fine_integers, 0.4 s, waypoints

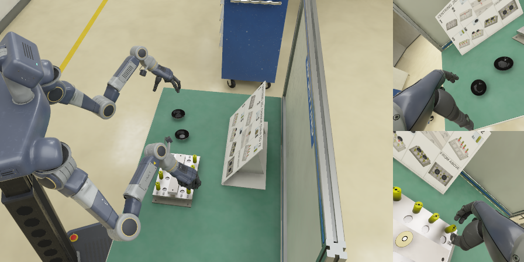R 526 -151 87, 0 0 -100, 90 -44 0, 32, tips 15 23 124, 24 70 125, 6 70 125, -10 40 66, -21 39 59. L 580 390 151, 0 0 -100, -94 34 0, 96, tips 15 12 123, 23 -106 124, 6 -106 125, -10 -40 66, -21 -39 60. Base. Camera 292 -1068 1394, 20 66 -72, 95 -31 -2
52562,-15080,8664,26648,16583,-63,3176,1452,2350,12414,2357,7038,12530,638,7015,12517,-987,4021,6584,-2104,3856,5899,58033,39041,15138,-18075,25688,9,9600,1505,1229,12299,2322,-10556,12428,597,-10618,12530,-972,-3969,6648,-2098,-3893,6008,0,0,0

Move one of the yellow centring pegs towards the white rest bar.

52526,-14978,7250,26675,16524,-52,2076,1461,2917,12414,2358,6347,12534,639,6331,12522,-992,4010,6584,-2084,3845,5821,58064,39040,15139,-18174,25607,44,9600,1501,1198,12309,2262,-10566,12424,551,-10619,12530,-978,-3976,6624,-2143,-3911,6067,5,-3,1
